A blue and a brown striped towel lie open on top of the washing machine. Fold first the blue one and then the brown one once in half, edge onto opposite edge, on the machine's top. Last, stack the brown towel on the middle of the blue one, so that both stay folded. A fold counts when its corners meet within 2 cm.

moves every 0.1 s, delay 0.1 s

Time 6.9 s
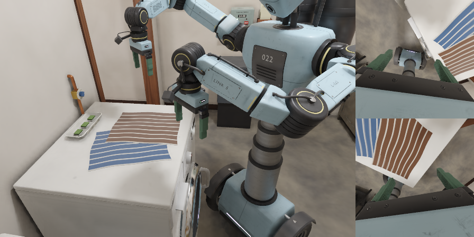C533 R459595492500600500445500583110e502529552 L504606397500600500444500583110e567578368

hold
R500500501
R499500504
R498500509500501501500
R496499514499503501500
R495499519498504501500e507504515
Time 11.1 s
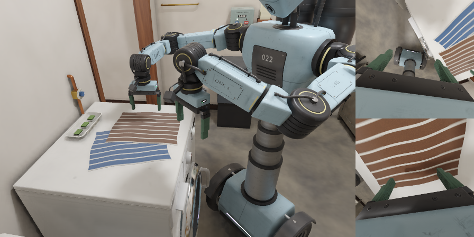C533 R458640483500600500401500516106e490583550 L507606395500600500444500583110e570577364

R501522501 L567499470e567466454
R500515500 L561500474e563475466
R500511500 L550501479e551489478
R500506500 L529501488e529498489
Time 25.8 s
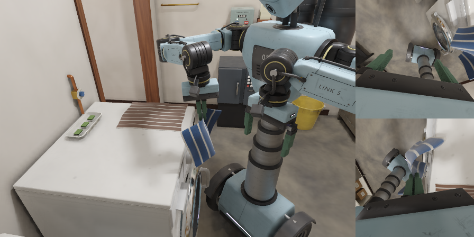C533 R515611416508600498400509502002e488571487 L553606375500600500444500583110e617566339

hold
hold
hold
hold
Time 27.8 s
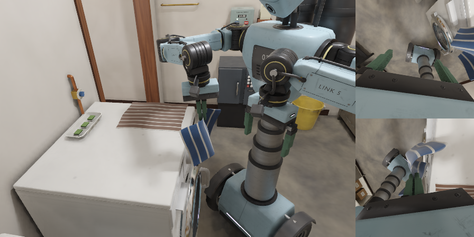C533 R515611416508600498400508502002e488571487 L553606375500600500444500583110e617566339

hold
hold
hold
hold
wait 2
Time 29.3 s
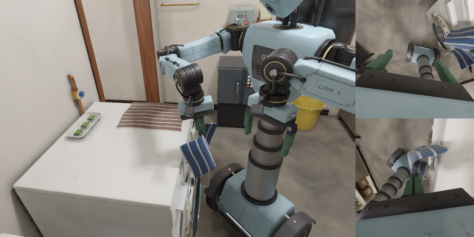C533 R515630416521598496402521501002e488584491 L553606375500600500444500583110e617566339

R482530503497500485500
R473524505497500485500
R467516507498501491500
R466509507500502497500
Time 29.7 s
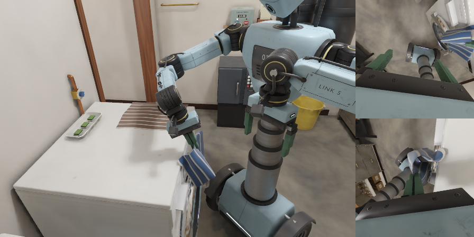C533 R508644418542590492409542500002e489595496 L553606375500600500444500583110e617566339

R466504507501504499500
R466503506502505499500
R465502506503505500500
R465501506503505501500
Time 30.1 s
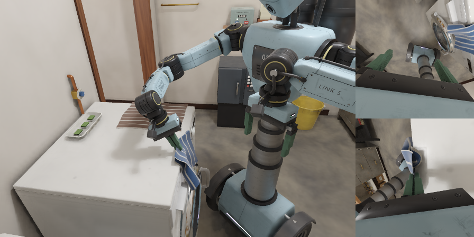C533 R491647421545589491411546506002e489594496 L553606375500600500444500583110e617566339

R464500507503505502500e499489493
R462500508503505503500e499487491
R460500508503504504500
R461500507502503506500
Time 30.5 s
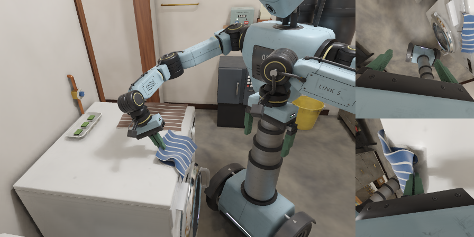C533 R476647424543590492411543514002e489590493 L553606375500600500444500583110e617566339

R463501507502502507500
R465502507502501508500
R468503506503501512500
R473503504503500515500
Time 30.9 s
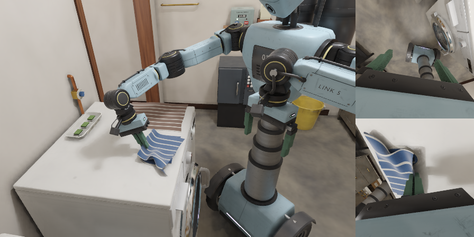C533 R460647427534594493408535518002e491586486 L553606375500600500444500583110e617566339

R484502502502500510500
hold
R499500500
hold
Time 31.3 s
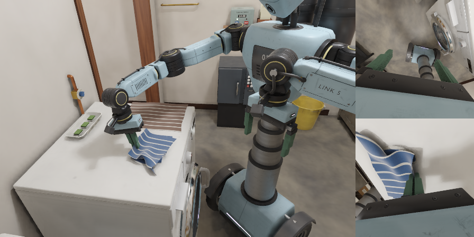C533 R452648428521598496404521519002e490585486 L553606375500600500444500583110e617566339

R501498500500500501500
R506487499501500505500
R512474498502500508500
R519466497502500509500
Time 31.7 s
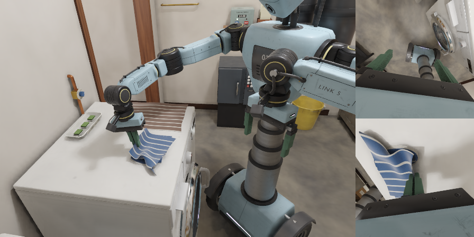C533 R454644428515599497403516519002e489584489 L553606375500600500444500583110e617566339

R524464495502499508500e493481517
R528462493501498506500e495479510
R533461491501496505500
R538464489501494504500
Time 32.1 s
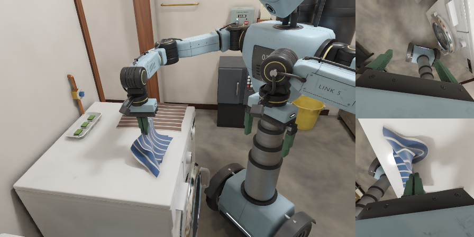C533 R465628425504600499402504517002e485576497 L553606375500600500444500583110e617566339

R541468487501493503500
R541477484501493501500
R542486482500492499500
R545491479499490498500
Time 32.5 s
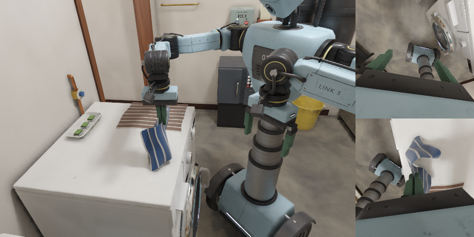C533 R485615418500600500400500505002e487570492 L553606375500600500444500583110e617566339

R547492477499489497500e509496477
R547493475499489496500e511495474 Le501497500
R545495476499489496500
R538497480499490496500
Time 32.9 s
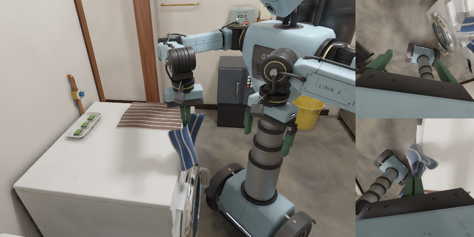C533 R504612409505600499401505490002e490569484 L553606375500600500444500583110e617566339

R528496484499492497500
R516498491499496498500
hold
hold
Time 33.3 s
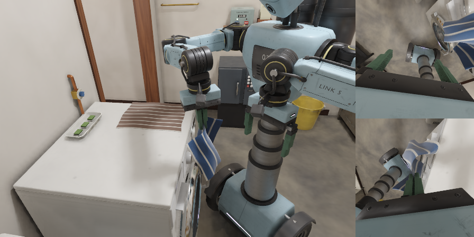C533 R514611403508600498402508481002e494569476 L553606375500600500444500583110e617566339

hold
R500500500500499500500
hold
hold
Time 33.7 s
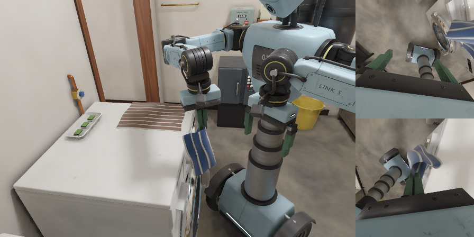C533 R514611403509600498402508481002e494569476 L553606375500600500444500583110e617566339

hold
hold
hold
hold
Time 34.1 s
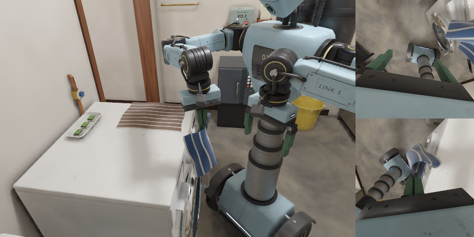C533 R514611403509600498402508481002e494569476 L553606375500600500444500583110e617566339

hold
hold
hold
hold
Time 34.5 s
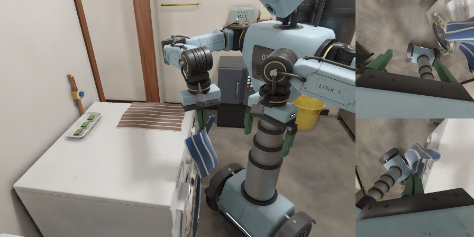C533 R514611403509600498402508481002e494569476 L553606375500600500444500583110e617566339

hold
hold
hold
hold
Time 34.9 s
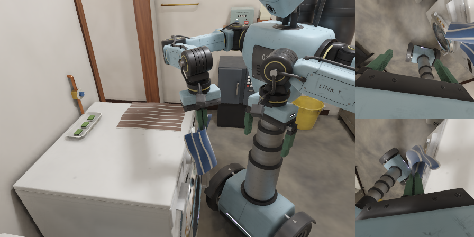C533 R514611403509600498402508481002e494569476 L553606375500600500444500583110e617566339

hold
hold
hold
hold
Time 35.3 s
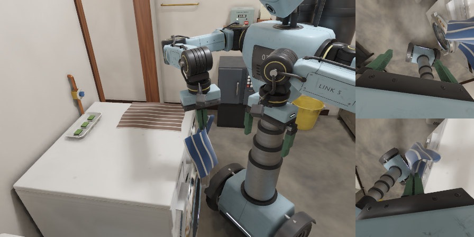C533 R514611403509600498402508481002e494569476 L553606375500600500444500583110e617566339

hold
hold
hold
hold
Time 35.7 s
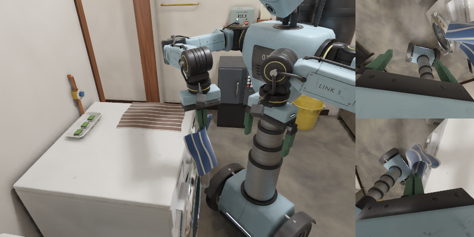C533 R514611403509600498402508481002e494569476 L553606375500600500444500583110e617566339

hold
hold
hold
hold
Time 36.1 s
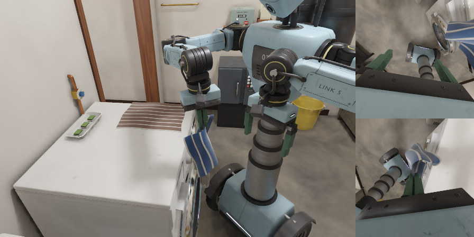C533 R514611403509600498402508481002e494569476 L553606375500600500444500583110e617566339

hold
hold
hold
hold
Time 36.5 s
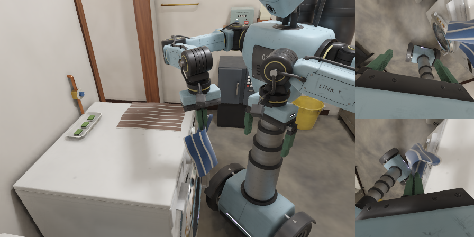C533 R514611403509600498402508481002e494569476 L553606375500600500444500583110e617566339

hold
hold
hold
hold
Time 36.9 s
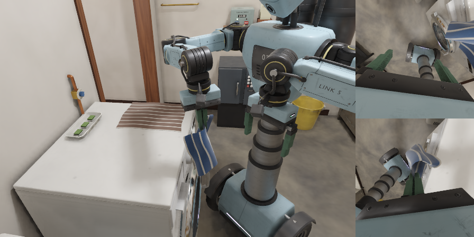C533 R514611403509600498402508481002e494569476 L553606375500600500444500583110e617566339

hold
hold
hold
hold
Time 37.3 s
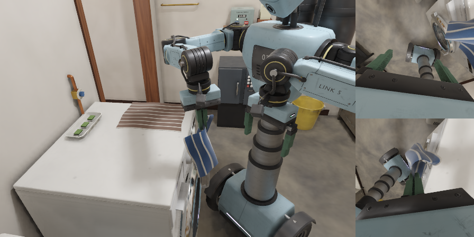C533 R514611403509600498402508481002e494569476 L553606375500600500444500583110e617566339

hold
hold
R503498506503503514500 L506500489
R506496511505507528500e509468490 L513500478
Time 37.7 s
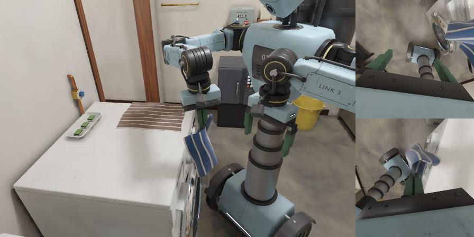C533 R513611404506600499402506482002e494569476 L554606374500600500444500583110e617566339

R510493514505508536500e517453484 L518500471
R509493516505508539500e529444478 L518500470
R506494515504508536500e539444475 L515500473
R504495512503506529500e538460477 L512500478
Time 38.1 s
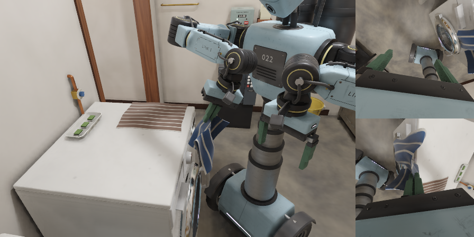C533 R517609410454588508412454491002e502551469 L561606362500600500444500583110e628567338

R503497507501503516500e523482486 L507500487
R501499503500501505500 L502500496
hold
hold
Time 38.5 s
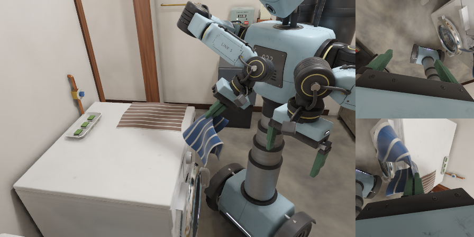C533 R518607413437577512423437494002e512540463 L563606357500600500444500583110e634567338

hold
L500500500
L500500500
hold
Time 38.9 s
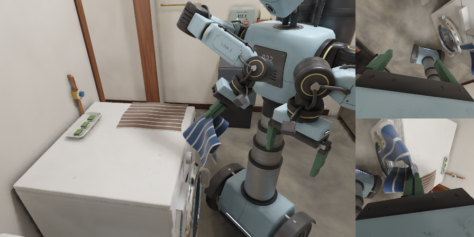C533 R518607413437577512422437494002e512540463 L563606357500600500444500583110e634567338

hold
hold
hold
hold
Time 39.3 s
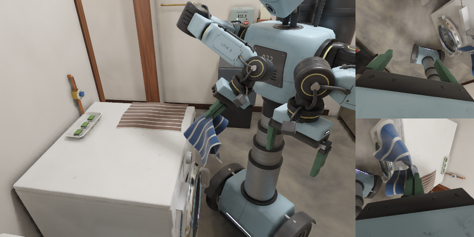C533 R518607413437577512422437494002e512540463 L564606357500600500444500583110e634567338

hold
hold
hold
hold
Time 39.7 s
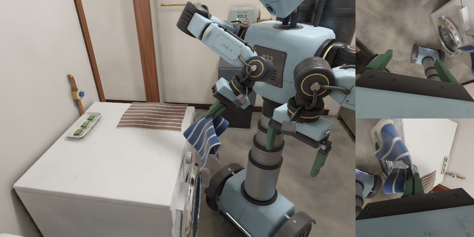C533 R518607413437577512422437494002e512540463 L564606357500600500444500583110e634567338

hold
hold
hold
hold
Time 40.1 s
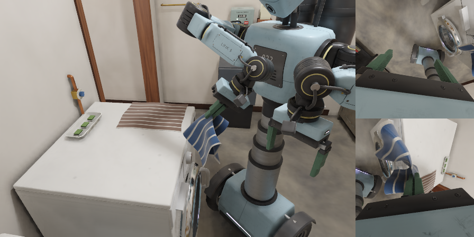C533 R518607413437577512422437494002e512540463 L564606357500600500444500583110e634567338

hold
hold
hold
hold
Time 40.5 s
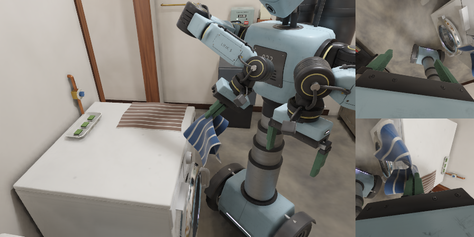C533 R518607413437577512422437494002e512540463 L564606357500600500444500583110e634567338

hold
hold
hold
hold
